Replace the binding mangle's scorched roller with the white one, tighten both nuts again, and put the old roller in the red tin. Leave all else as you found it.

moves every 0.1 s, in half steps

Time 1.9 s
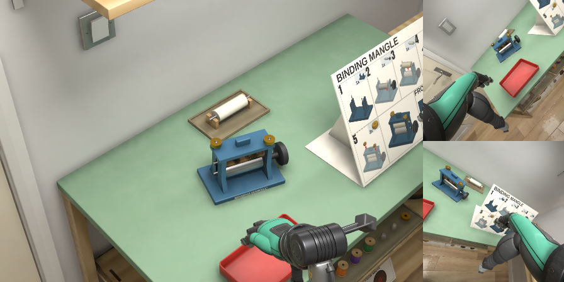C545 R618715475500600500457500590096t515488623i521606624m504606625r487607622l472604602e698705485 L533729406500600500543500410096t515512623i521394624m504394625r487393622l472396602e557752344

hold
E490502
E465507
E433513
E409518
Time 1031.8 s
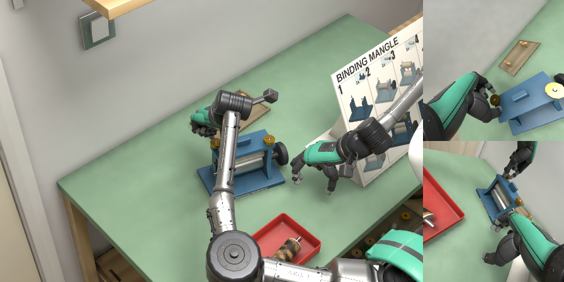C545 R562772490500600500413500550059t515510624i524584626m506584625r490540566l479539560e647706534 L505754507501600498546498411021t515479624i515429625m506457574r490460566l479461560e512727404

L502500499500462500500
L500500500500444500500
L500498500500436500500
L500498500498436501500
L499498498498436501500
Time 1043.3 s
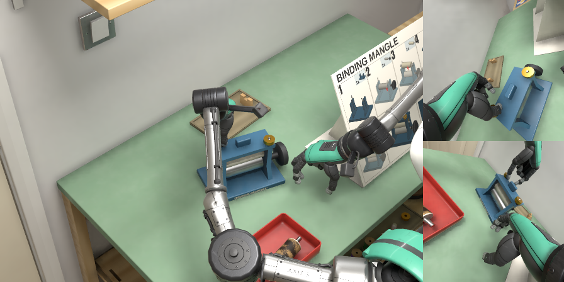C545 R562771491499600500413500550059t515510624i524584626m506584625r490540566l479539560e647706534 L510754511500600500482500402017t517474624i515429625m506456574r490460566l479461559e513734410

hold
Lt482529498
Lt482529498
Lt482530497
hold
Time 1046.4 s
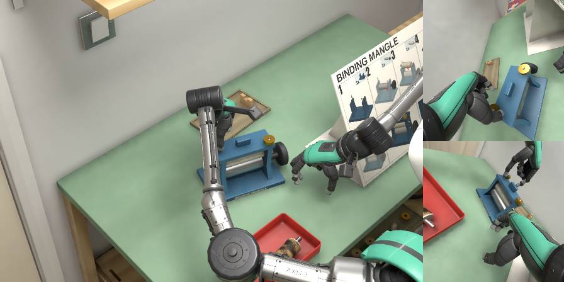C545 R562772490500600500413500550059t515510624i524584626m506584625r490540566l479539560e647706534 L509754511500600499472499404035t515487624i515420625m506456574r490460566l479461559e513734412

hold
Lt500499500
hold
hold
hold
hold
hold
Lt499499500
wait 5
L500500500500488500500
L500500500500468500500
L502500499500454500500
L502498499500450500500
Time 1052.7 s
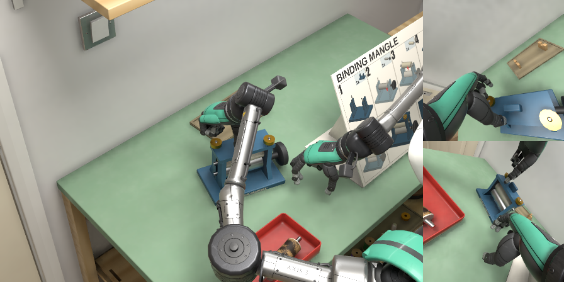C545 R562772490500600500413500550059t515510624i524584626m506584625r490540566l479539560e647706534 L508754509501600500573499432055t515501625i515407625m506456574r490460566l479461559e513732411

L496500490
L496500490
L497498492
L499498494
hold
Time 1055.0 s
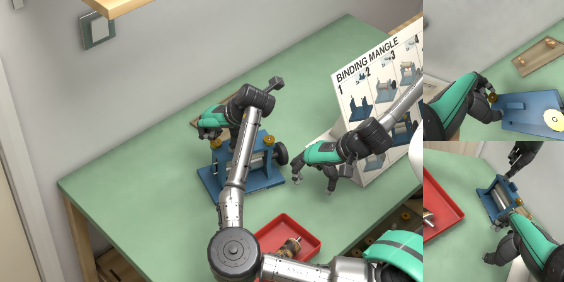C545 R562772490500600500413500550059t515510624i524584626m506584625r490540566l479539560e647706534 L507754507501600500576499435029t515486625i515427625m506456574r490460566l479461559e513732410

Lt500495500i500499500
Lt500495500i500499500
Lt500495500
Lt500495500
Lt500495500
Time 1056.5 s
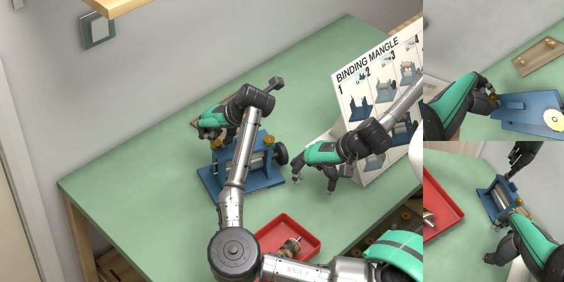C545 R562772490500600500413500550059t515510624i524584626m506584625r490540566l479539560e647706534 L507754507501600500576499435008t516464625i515427626m506456574r490460566l479461559e513732410

L502500499t499495500
Lt500497498i500504499
L500504500t501493497i501509499m500500497r500500498l500499498
Lt501495498i501508499r500500497l501500497
L500504500t500495498m500500497l501500497
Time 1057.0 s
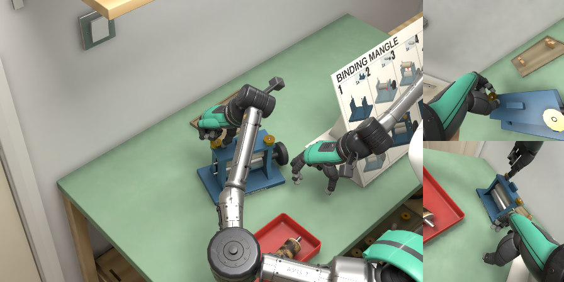C545 R562772490500600500413500550059t515510624i524584626m506584625r490540566l479539560e647706534 L507754507501600500576499435005t516462624i515428625m506456572r490459564l479461557e513732410

Lt500494498i500508499m500500497r500500497l501500498
Lt500492497i500509498m500500497r500500497l500500498
Lt500491497i501511498m500500497l500500498
Lt501490496i502512497m500500497r499500497l500500498
L499504498t501488496i502513497m500500497l500499498
Lm500500497r500499497l500499498
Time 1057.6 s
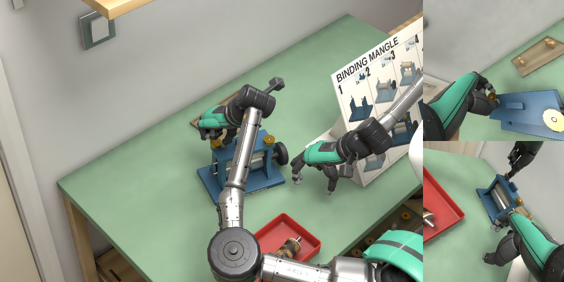C545 R562772490500600500413500550059t515510624i524584626m506584625r490540566l479539560e647706534 L507754507501600500576500435004t516462624i515429625m506456566r490460559l479460553e513732410

Lm500500497
Ll500499499
Lm500499498r500499499l500499499
hold
hold
L501502497r499499499
hold
hold
L500504500
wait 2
L499502498
hold
L499504498
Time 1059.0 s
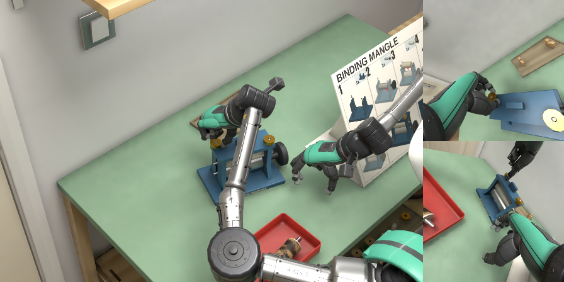C545 R562771490499600500413500550059t515510624i524584626m506584625r490540566l479539560e647706534 L507754507501600500576500435004t516461624i515429625m506455563r490457556l478459551e513732410

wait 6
L500502500
hold
L499504498
hold
hold
L500504500500504500500
L500504500500512500500
L501504497500520500500
L501502497500522500500
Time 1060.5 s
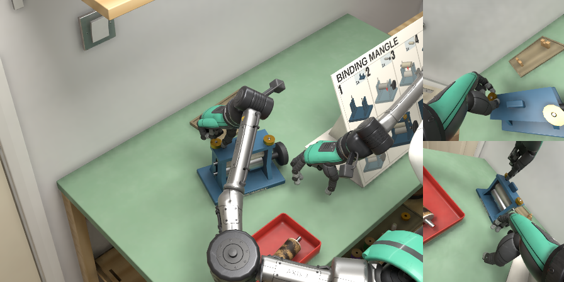C545 R562771490499600500413500550059t515510624i524584626m506584625r490540566l479539560e647706534 L507754507501600501571500429004t517461624i515429625m506455563r490457556l478459551e513733408

L500504500500522500500
L502504499499524498500
L499504498497524499500
L496502498500522500500t500489496i501511498
L497502499500522500500
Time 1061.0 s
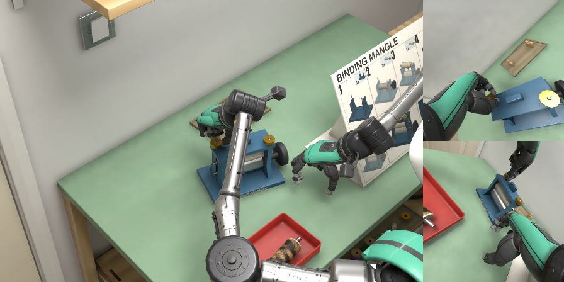C545 R562771490499600500413500550059t515510624i524584626m506584625r490540566l479539560e647706534 L508754507501600500554499416000t517458623i516434624m506455563r490457556l478459551e512734406

L499504498500522500500
L498504497500522500500t499489496
L496504498500522500500
L499504498500522500500i501509498
L499504498500522500500t499491497
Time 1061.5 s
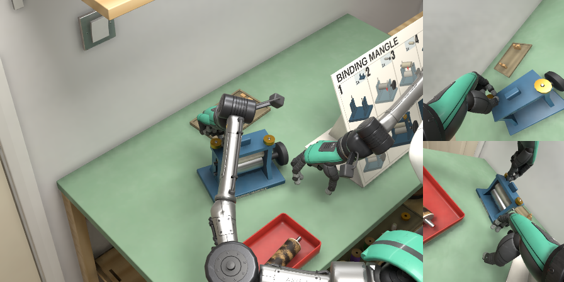C545 R562771490499600500413500550059t515510624i524584626m506584625r490540566l479539560e647706534 L508755507501600500536499407000t517455622i516437625m506455563r490457556l478459551e512735404

L496504498500522500500i501508497
L498504497500522500500i501509497
L499504498500522500500t499492497
L499504498500522500500
L501504497499522498500
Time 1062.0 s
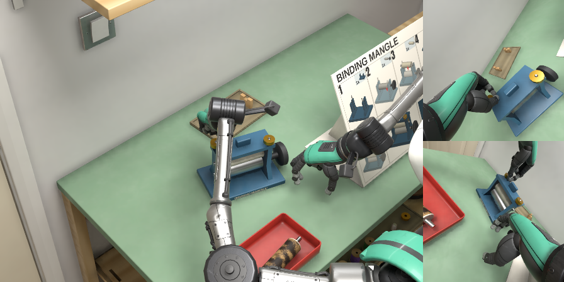C545 R562771490499600500413500550059t515510624i524584626m506584625r490540566l479539560e647706534 L508755507501600500517500402000t519452622i515436624m506455563r490457556l478459551e512736404

L501504497499524498500
L502504496497524499500
L503504498498524501500
L500504500500524500500i502511497
L502498499500496500500
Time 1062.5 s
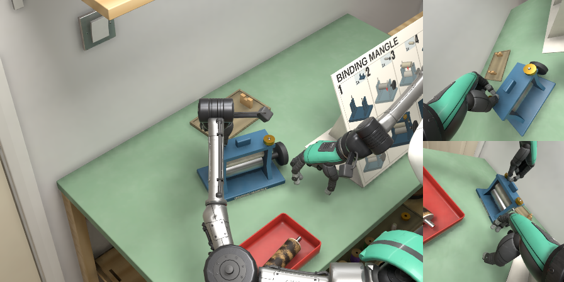C545 R562772490500600500413500550059t515510624i524584626m506584625r490540566l479539560e647706534 L508755507500600500497500400000t520451621i515435625m506455563r490457556l478459551e512737405

hold
hold
hold
hold
L502498499500500500500t497498499i502510497
Lt496512503i501500500m500500502r500501502l500500501
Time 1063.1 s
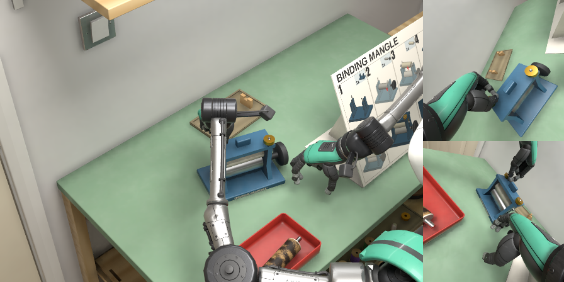C545 R562772490500600500413500550059t515510624i524584626m506584625r490540566l479539560e647706534 L508755507500600500504500400000t520449621i515436624m506455563r490458556l478459551e512737404

Lt495536506i500482502m500501504r500502506l501502506
Lt496549504i500471501m500501510r501503507l501502507
Lt497545500i499474500m500500506r500501507
Lt499535496m500500506r500500504l500500503
Lt499521495m500500504r500500502l500500502
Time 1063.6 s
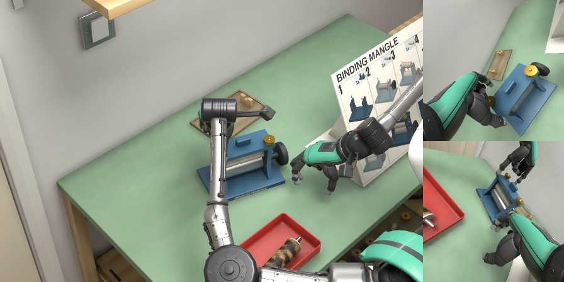C545 R561772490500600500413500550059t515510624i524584626m506584625r490540566l479539560e647706534 L508755507500600500504500400060t515506623i515406625m506456572r490460565l479461559e512737404

Lt499506498i500499500r500500501
Lt500494501m500500501
Lt500490503
hold
hold
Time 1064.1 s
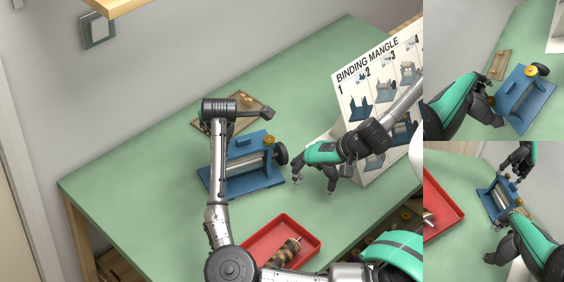C545 R562772490500600500413500550059t515510624i524584626m506584625r490540566l479539560e647706534 L508755507500600500503500400056t514502625i515406626m506456574r490460566l479461560e512737404

hold
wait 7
L499500498500494500500
L498500497500472500500
L498500497500448500500
L498498497500438500500
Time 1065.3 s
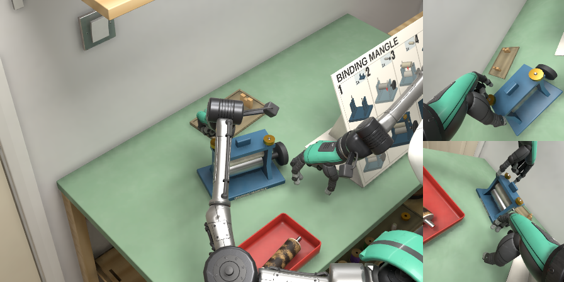C545 R562772490500600500413500550059t515510624i524584626m506584625r490540566l479539560e647706534 L508755506500600500517500401055t514501625i515406626m506456574r490460566l479461560e512737403

L498498497500438500500
L501498497498438501500
L501500497498436501500
L499500498500436500500
L499500498500436500500
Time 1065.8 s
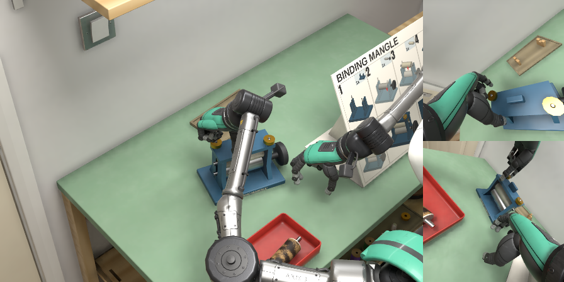C545 R562772490500600500413500550059t515510624i524584626m506584625r490540566l479539560e647706534 L507755505500600500572500431055t514501625i515406626m506456574r490460566l479461560e513735408

L502500499498442501500
L503498501498464501500
hold
Lt501499500
L499500498
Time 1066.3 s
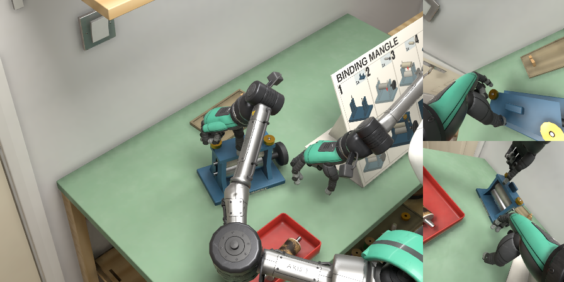C545 R562772490500600500413500550059t515510624i524584626m506584625r490540566l479539560e647706534 L507755505500600500588500453055t514501625i515406626m506456574r490460566l479461560e514734414

hold
hold
L500500500
Lt500500499
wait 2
Lt500496500i500502500
Lt500493501i500504500
Lt500497501i500504500
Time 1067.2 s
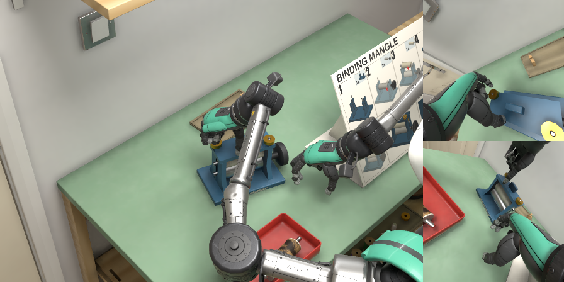C545 R562771490500600500413500550059t515510624i524584626m506584625r490540566l479539560e647706534 L507755505500600500588500453051t514498624i515409626m506456574r490460566l479461560e514734414

Li500504500
Lt501499500i500504500
Lt501500500i500504500
Li500504500
Li500504500
Li500504500
Li500504500
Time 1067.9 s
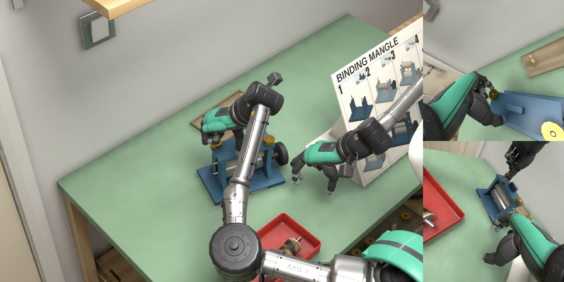C545 R562772490500600500413500550059t515510624i524584626m506584625r490540566l479539560e647706534 L507755505500600500588500453047t514499624i515417626m506456574r490460566l479461560e514734414

Li500505500
Li500505500
Li500505500
Lt501495500
Lt501484500i502514498m500500497r500499498l500500498
Lt502472499i503525495r500500497l500500497
Lt503466497i504531492m500500497r500500497l501500497
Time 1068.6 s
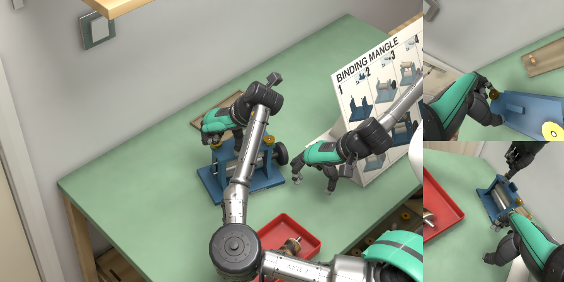C545 R562772490500600500413500550059t515510624i524584626m506584625r490540566l479539560e647706534 L507755505500600500588500453043t513497624i515422626m506456573r490460565l479461559e514734413

Lt505468497m500500497r500500497l501499497
L504500502t507467495i503531490m500500497r500500497
L504500502m500500497r500500497l500500498
L503502501m500500497r500500497l500500498
L503502501i505529491m500500497l500500498
